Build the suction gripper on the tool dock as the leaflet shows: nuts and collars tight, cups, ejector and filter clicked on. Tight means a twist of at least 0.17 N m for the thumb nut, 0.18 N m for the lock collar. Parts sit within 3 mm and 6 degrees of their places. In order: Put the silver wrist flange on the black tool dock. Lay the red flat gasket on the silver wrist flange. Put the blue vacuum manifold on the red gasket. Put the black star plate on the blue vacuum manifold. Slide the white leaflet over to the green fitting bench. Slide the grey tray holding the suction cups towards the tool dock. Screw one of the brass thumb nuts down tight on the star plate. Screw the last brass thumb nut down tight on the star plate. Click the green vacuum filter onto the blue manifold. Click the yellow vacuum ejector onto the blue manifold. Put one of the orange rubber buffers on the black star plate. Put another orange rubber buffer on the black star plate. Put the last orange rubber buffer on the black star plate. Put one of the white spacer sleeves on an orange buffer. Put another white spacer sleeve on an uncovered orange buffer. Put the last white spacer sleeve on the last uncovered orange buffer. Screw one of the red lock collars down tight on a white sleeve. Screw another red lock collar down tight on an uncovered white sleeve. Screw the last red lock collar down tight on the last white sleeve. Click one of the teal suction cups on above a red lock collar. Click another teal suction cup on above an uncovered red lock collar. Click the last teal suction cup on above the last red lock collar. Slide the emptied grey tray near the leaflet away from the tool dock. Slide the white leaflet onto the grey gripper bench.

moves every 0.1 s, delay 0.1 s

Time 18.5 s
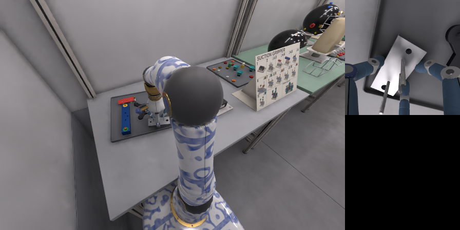C547 R480633363502600500485501599050t500458646i522519643m478518644e507538294 E470547

Rt500527493i492482495m508482495
Rt500527492i493481495m506481495
hold
Ri494481494m505480494
hold
Ri496480495m504480495
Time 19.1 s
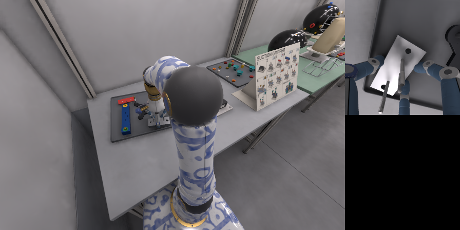C547 R480633363502600499485501599049t500458647i521518644m479517644e507538294 E470547

hold
Ri497480495m503480495
R500499500
R500497500i499480495m501479495
R500494500
R500492500
R500492500
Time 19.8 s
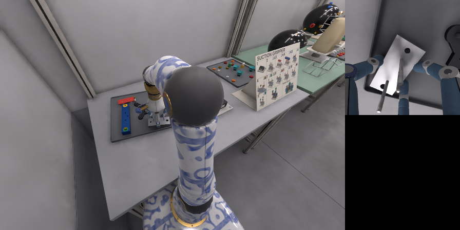C547 R480632363502600500485501599049t500456647i522516644m478516644e507538294 E470547

R500491500
R500492500
R499494500
hold
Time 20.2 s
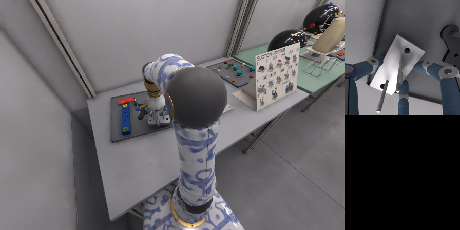C547 R480629363502600500485500599049t500456647i522516644m478516644e508538293 E470547

hold
hold
R504492501
R509485503500499500500
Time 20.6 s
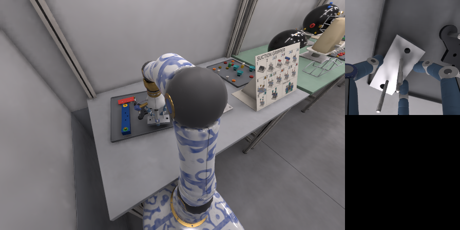C547 R481627363502600500485501599049t500456647i522516644m478516644e509538292 E470547

R515480505500497500500
R520478507500496500500
R524482508500496500500i500481496m501481495
R527488509500496500500
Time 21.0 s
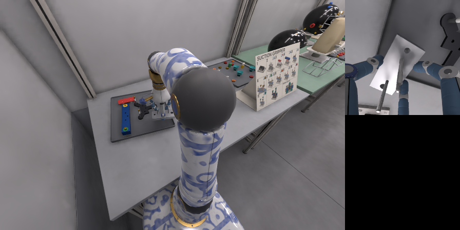C547 R488619366501600500481500598049t500456647i522516644m478515644e511537291 E470547

R529491510500495499500
R530493510500495499500
R530494510500496500500
R530495510500496500500
